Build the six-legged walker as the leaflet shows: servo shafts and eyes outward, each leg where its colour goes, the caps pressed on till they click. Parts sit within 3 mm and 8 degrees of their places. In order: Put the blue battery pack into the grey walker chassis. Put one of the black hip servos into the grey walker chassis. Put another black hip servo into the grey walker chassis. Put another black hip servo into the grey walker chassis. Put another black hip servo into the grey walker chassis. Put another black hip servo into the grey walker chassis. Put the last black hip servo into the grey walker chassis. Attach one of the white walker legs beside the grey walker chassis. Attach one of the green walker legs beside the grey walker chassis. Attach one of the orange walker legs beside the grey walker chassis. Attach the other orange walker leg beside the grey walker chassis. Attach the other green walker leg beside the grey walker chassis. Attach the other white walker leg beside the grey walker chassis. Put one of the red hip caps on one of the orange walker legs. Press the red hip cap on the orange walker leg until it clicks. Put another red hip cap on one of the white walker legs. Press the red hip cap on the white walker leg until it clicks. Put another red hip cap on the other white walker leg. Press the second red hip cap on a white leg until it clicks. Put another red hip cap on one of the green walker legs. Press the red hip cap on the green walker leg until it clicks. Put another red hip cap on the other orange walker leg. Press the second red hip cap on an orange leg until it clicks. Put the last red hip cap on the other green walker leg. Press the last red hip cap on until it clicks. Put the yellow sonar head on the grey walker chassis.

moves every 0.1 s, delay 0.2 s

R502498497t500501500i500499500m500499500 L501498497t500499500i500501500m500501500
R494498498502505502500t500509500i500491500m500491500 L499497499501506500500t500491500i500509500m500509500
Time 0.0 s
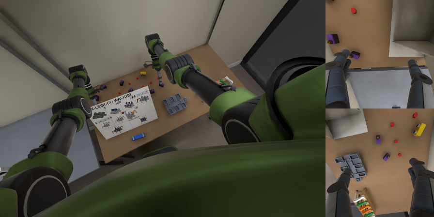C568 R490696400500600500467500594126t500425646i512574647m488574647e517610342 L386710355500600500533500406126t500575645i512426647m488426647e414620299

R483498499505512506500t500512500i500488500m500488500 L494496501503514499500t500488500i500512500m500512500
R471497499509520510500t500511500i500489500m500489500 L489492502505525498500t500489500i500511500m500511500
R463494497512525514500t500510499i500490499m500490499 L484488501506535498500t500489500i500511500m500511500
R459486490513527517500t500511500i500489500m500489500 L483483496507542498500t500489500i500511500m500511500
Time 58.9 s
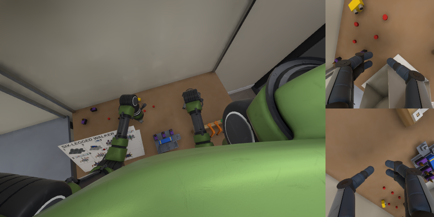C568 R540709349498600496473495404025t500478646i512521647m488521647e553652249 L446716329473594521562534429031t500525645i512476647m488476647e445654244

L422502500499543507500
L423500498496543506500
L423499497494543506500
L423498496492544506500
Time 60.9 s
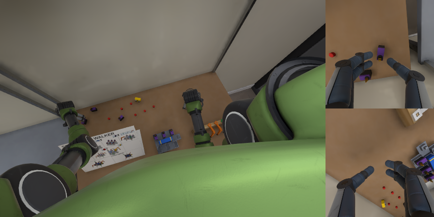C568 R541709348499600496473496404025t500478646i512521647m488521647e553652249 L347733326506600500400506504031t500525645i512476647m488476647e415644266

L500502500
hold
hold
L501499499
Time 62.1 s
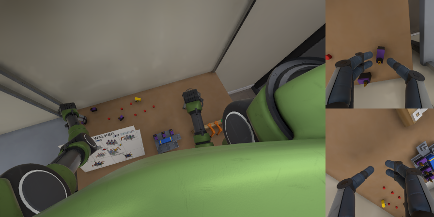C568 R541709348499600496473496404025t500478646i512521647m488521647e553652249 L347736327505600500400505505031t500525645i512476647m488476647e414643267

L501518499500501500500
L501517499t500496500i500504500m500504500
L500512499i500505500m500505500
L500507499t500496500
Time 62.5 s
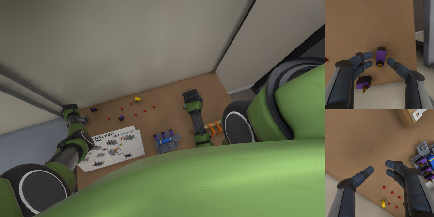C568 R541709348499600496473496404025t500478646i512521647m488521647e553652249 L347742327506600500400506506030t500524645i512477647m488477647e411640271

Lt500496500i500505500m500505500
L501501499t500496500i500505500m500505500
Lt500496500i500505500m500505500
Lt500496500i500505500m500505500
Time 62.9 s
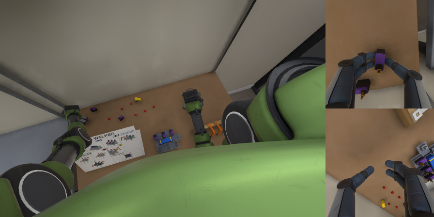C568 R541709348499600496473496404025t500478646i512521647m488521647e554652249 L347744327505600500400505506019t500519645i512483647m488483647e410639273

Lt500498499i500502499m500502499
L501498499t500494497i500505498m500504498
L501496499t500490496i500507497m500507497
L501492499
L501485499t500490497i500508497m500508497
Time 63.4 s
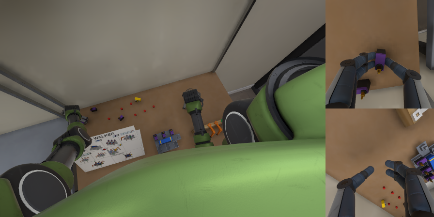C568 R541709348499600496473496404025t500478646i512521647m488521647e554652249 L347744326505600500400505506015t500517645i512485647m488484646e410639272

L501479499500499500500
L504472501502493500500
L508468504505485500500
L519464509509474499500
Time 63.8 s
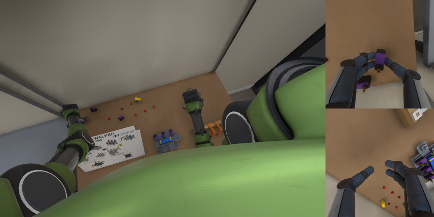C568 R541709348499600496473496404025t500478646i512521647m488521647e553652249 L347736327505600501400505502015t500517645i512485646m488485646e414642268

L531462514512465498500
L545466520515459497500
L556472524518455497500
L565481525518454497500
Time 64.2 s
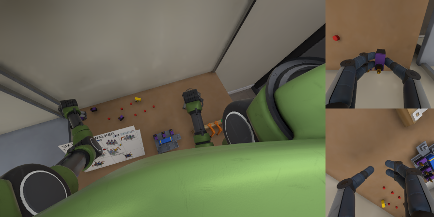C568 R541709348499600496473496404025t500478646i512521647m488521647e554652249 L356726332504599516405509469015t500517645i512485646m488485646e423647263

L570487523518453497500
L574493518517454496500
L576496511515455496500
L578498502513456496500
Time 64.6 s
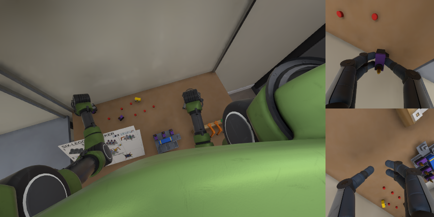C568 R541709348499600496473496404025t500478646i512521647m488521647e553652249 L378720341492593536436523427015t500517645i512485646m488485646e433651257

L579498495511457497500
L580499489509459497500
L579498485508460496500
L579498482506461495500
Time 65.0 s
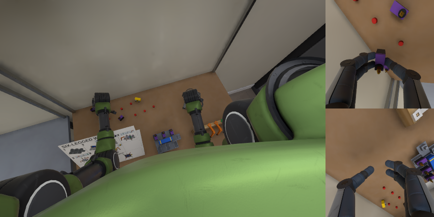C568 R540709348499600496473496404025t500478646i512521647m488521647e553652249 L405719341474587541480536409015t500517645i512485646m488485646e441653251

L578497480505462495500
L577496477504462494500
L576495475503463493500
L574493470502463491500
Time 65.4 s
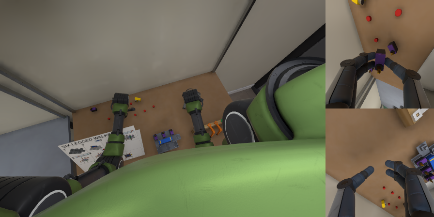C568 R540709349499600496473496404025t500478646i512521647m488521647e553652249 L435718334459586530530543415015t500517645i512485646m488485646e445654247

L572492465502465490500
L568492458502466489500
L565492453503467489500
L560494447503467488500
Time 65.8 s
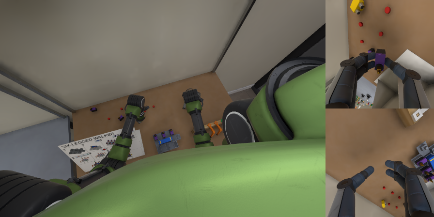C568 R540709348498600496473495404025t500478646i512521647m488521647e553652249 L459715322459590515566541436015t500517645i512485646m488485646e447654243

L556495443504467487500
L551497438504467486500
L547499434504466486500
L541506432503465485500
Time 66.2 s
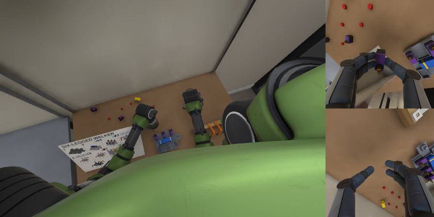C568 R540709349498600496473495404025t500478646i512521647m488521647e553652249 L479713303468595506589532469015t500517645i512485646m488485646e443654230

L536513433502464484500
L530521443502465484500
L524527456502467484500
L516530471502473487500
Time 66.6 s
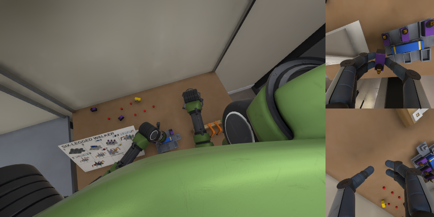C568 R540709349498600496473496404025t500478646i512521647m488521647e553652250 L490717284481598499598519505015t500517645i512485646m488485646e430652216

L508530482502480490500
L503526491501488494500
L501521497
L500515499
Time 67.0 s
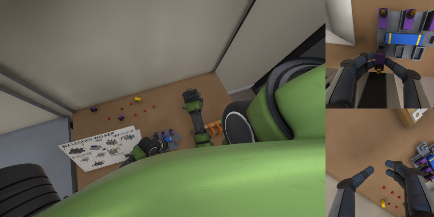C568 R540709349498600496473496404025t500478646i512521647m488521647e553652250 L495727276494600498595506532015t500517645i512485646m488485646e423649212

L500511500
hold
L501503499
L500501499
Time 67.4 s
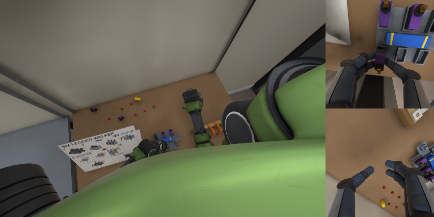C568 R540709349498600496473496404025t500478646i512521647m488521647e553652249 L495731276495600498594505533015t500517645i512485646m488485646e423650212

hold
hold
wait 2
L500503500501500501500
L500507500
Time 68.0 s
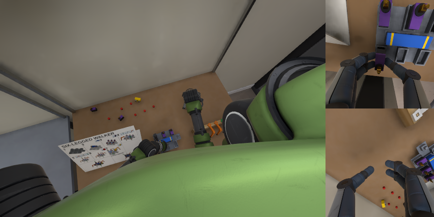C568 R540709349498600496473496404025t500478646i512521647m488521647e553652250 L495731276495600498594505533015t500517645i512485646m488485646e423650212

L500509500
L500509500501500500500
L500510500
L500510499
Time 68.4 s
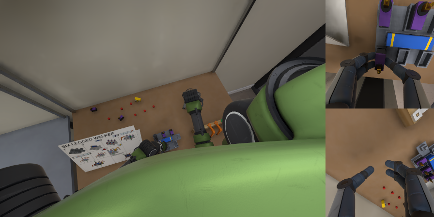C568 R540709349498600496473496404025t500478646i512521647m488521647e553652249 L495735276494600499594506533015t500517645i512485646m488485646e423650213

L500509500
L500506499
hold
hold
